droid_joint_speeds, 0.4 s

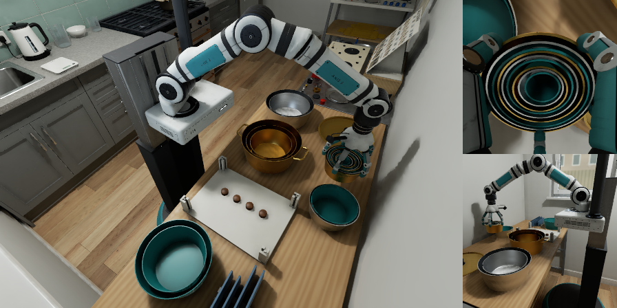R joints -20 48 73 0 59 -61, 678 231 167, 0 0 -100, 16 99 0, 141, tips 0 -79 148, 74 -24 147, 46 63 147, -46 63 147, -75 -25 147. Torso joints 763. Base. Camera 706 -472 835, -43 52 -74, 79 61 -3

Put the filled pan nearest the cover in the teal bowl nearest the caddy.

[0.34, -0.02, 0.05, 0.00, -0.02, -0.34, 0.20, 0.000, 0.000, 0.000, 0.000, 0.000, 0.000, 0.000, 0.000, 0.000, 0.000, 0.000, 0.000, 0.000, 0.000, 0.000, 0.000, 0.000, 0.000, 0.000]
